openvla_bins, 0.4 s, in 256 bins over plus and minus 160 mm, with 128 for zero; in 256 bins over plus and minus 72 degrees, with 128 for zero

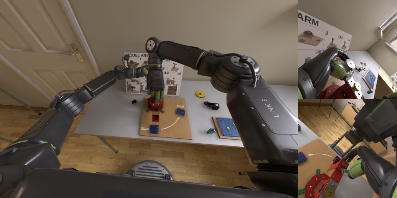R 43 -14 501, -3 65 76, 8 76 -65, 29, tips 15 25 124, 24 69 125, 7 69 125, -10 40 66, -22 39 60. L 55 -142 601, 88 47 -7, -42 70 -58, 32, tips 15 -23 124, 24 -70 125, 6 -70 126, -10 -43 56, -22 -42 51. Base. Head 5 50. Camera 1394, 0 -63 -77

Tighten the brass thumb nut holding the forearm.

127 128 128 128 130 130 49 128 131 128 128 125 128 128 125 128 128 128 128 128 128 128 128 128 128 128 128 128 46 128 128 128 128 128 128 128 128 128 128 128 128 128 128 128 128 128 128 128 128
